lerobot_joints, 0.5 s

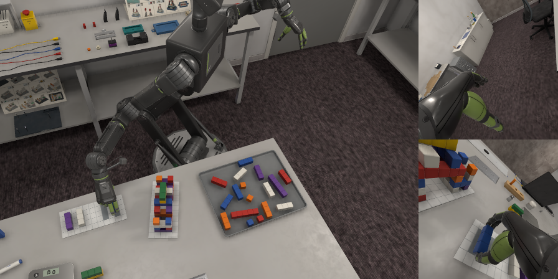R joints -43 15 85 83 68 -64 -42, -47 -677 58, 0 0 -100, 72 -70 0, 69, tips 16 4 125, 23 88 125, 6 88 125, -10 43 56, -22 42 51. L joints 20 71 12 134 73 -98 38, 366 344 367, 0 0 -100, -100 0 0, 96, tips 15 12 123, 21 -106 124, 4 -106 125, -13 -107 122, -28 -104 102. Torso joints 445. Base. Camera 542 -1142 1469, -21 55 -81, 90 42 6
{"right_j1.pos": -43.1, "right_j2.pos": 15.5, "right_j3.pos": 85.5, "right_j4.pos": 82.9, "right_j5.pos": 67.9, "right_j6.pos": -63.8, "right_j7.pos": -41.8, "right_grip.pos": 72, "right_thumb_x.pos": 16.4, "right_thumb_y.pos": 3.7, "right_thumb_z.pos": 124.8, "right_index_x.pos": 23.2, "right_index_y.pos": 87.6, "right_index_z.pos": 125.4, "right_middle_x.pos": 5.5, "right_middle_y.pos": 87.7, "right_middle_z.pos": 125.2, "right_ring_x.pos": -10.2, "right_ring_y.pos": 43.0, "right_ring_z.pos": 56.0, "right_little_x.pos": -21.8, "right_little_y.pos": 41.5, "right_little_z.pos": 50.6, "left_j1.pos": 19.7, "left_j2.pos": 71.4, "left_j3.pos": 12.4, "left_j4.pos": 133.5, "left_j5.pos": 73.2, "left_j6.pos": -98.0, "left_j7.pos": 37.6, "left_grip.pos": 100, "left_thumb_x.pos": 15.0, "left_thumb_y.pos": 12.0, "left_thumb_z.pos": 123.1, "left_index_x.pos": 21.1, "left_index_y.pos": -105.6, "left_index_z.pos": 124.2, "left_middle_x.pos": 4.0, "left_middle_y.pos": -106.2, "left_middle_z.pos": 125.3, "left_ring_x.pos": -12.6, "left_ring_y.pos": -106.9, "left_ring_z.pos": 121.5, "left_little_x.pos": -28.2, "left_little_y.pos": -104.4, "left_little_z.pos": 102.2, "t1.pos": 445.0, "forward.pos": 0.0, "left.pos": 0.0, "turn_left.pos": 0.0}

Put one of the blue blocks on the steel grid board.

{"right_j1.pos": -41.4, "right_j2.pos": 16.1, "right_j3.pos": 84.4, "right_j4.pos": 78.8, "right_j5.pos": 68.5, "right_j6.pos": -62.1, "right_j7.pos": -44.6, "right_grip.pos": 57, "right_thumb_x.pos": 17.4, "right_thumb_y.pos": 37.7, "right_thumb_z.pos": 120.8, "right_index_x.pos": 22.7, "right_index_y.pos": 69.9, "right_index_z.pos": 124.3, "right_middle_x.pos": 6.1, "right_middle_y.pos": 71.4, "right_middle_z.pos": 123.0, "right_ring_x.pos": -10.6, "right_ring_y.pos": 42.4, "right_ring_z.pos": 55.8, "right_little_x.pos": -21.1, "right_little_y.pos": 40.7, "right_little_z.pos": 51.1, "left_j1.pos": 19.6, "left_j2.pos": 71.4, "left_j3.pos": 12.4, "left_j4.pos": 133.6, "left_j5.pos": 73.2, "left_j6.pos": -98.0, "left_j7.pos": 37.6, "left_grip.pos": 100, "left_thumb_x.pos": 15.0, "left_thumb_y.pos": 12.0, "left_thumb_z.pos": 123.1, "left_index_x.pos": 21.1, "left_index_y.pos": -105.6, "left_index_z.pos": 124.2, "left_middle_x.pos": 4.0, "left_middle_y.pos": -106.2, "left_middle_z.pos": 125.3, "left_ring_x.pos": -12.6, "left_ring_y.pos": -106.9, "left_ring_z.pos": 121.5, "left_little_x.pos": -28.2, "left_little_y.pos": -104.4, "left_little_z.pos": 102.2, "t1.pos": 445.0, "forward.pos": 0.0, "left.pos": 0.0, "turn_left.pos": 0.0}
